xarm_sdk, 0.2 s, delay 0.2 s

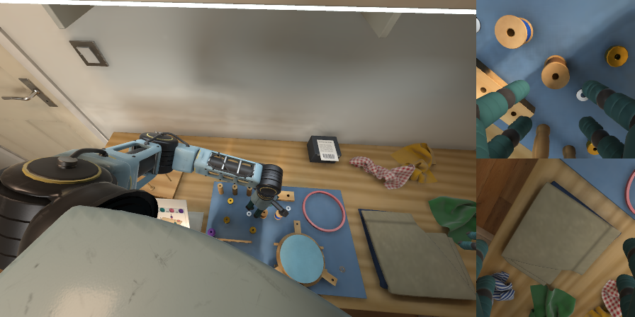R 378 -441 322, 0 0 -100, 50 87 1, 112, tips 19 -66 131, 19 66 131, -19 66 131, -19 -66 131. L 345 59 82, 0 0 -100, -94 34 0, 44, tips 19 30 131, 19 -30 131, -19 -30 131, -19 30 131. Base. Head 29 57. Camera 114 32 749, 47 26 -84, 48 -88 0
right.set_servo_cartesian([377.8, -440.6, 322.2, 179.7, 0.1, 150.2])
right.set_gripper_position(850)
right.move_thumb(18.6, -65.9, 131.1)
right.move_index(18.6, 65.7, 131.2)
right.move_middle(-18.6, 65.7, 131.2)
right.move_ring(-18.6, -65.7, 131.2)
left.set_servo_cartesian([344.7, 59.2, 81.7, 180.0, -0.1, -110.1])
left.set_gripper_position(335)
left.move_thumb(19.0, 30.1, 130.9)
left.move_index(18.6, -30.0, 131.1)
left.move_middle(-18.6, -29.8, 130.9)
left.move_ring(-18.6, 30.1, 130.9)
base.move(0.0, 0.0, 0.0)
head.move(28.6, 57.3)

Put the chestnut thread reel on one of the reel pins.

right.set_servo_cartesian([377.9, -440.8, 322.1, 179.7, 0.1, 150.2])
left.set_servo_cartesian([344.9, 58.9, 65.1, 180.0, -0.1, -110.1])
left.set_gripper_position(330)
left.move_thumb(19.0, 30.2, 130.9)
left.move_index(18.6, -29.1, 131.1)
left.move_middle(-18.6, -28.8, 130.9)
left.move_ring(-18.6, 29.1, 131.0)
base.move(-0.1, 0.0, 0.0)
head.move(28.6, 57.2)
